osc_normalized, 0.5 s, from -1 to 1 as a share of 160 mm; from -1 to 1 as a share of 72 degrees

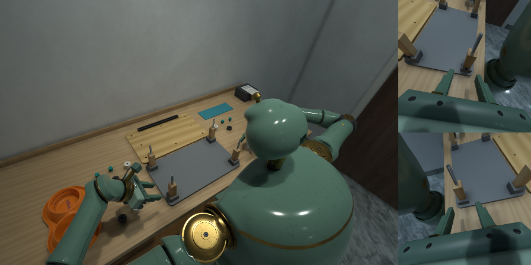R 378 -242 105, -1 73 -68, 100 1 0, 48. L 378 240 106, 0 -74 -68, -100 1 0, 48. Base. Camera -14 386 772, 57 -48 -67, -58 -81 8

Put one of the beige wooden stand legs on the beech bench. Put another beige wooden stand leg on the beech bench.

[-0.058, 0.161, 0.001, 0.143, 0.000, -0.003, 0.17, -0.055, -0.162, -0.003, -0.141, 0.004, 0.003, 0.17, 0.000, 0.000, 0.000]
